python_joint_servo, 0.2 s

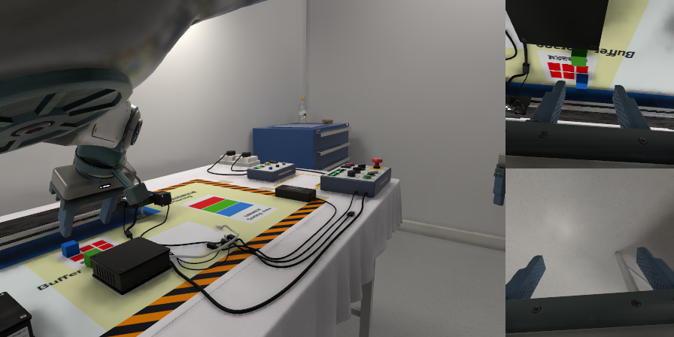R joints 25 0 89 0 -114 0, 599 -239 36, 0 0 -100, 0 100 0, 110. L joints -5 69 81 45 -56 47, 509 777 102, 39 40 -83, -72 69 0, 56. Torso joints 736. Camera -12 560 289, 97 -15 -20, -16 -99 -3
right.servo_j([0.431, 0.001, 1.551, 0.001, -1.982, 0.000])
right.gripper.move(0.110)
left.servo_j([-0.087, 1.201, 1.418, 0.791, -0.983, 0.820])
left.gripper.move(0.056)
torso.move(0.736)

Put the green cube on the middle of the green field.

right.servo_j([0.433, 0.001, 1.558, 0.001, -1.991, 0.000])
left.servo_j([-0.090, 1.211, 1.424, 0.798, -0.986, 0.824])
torso.move(0.726)
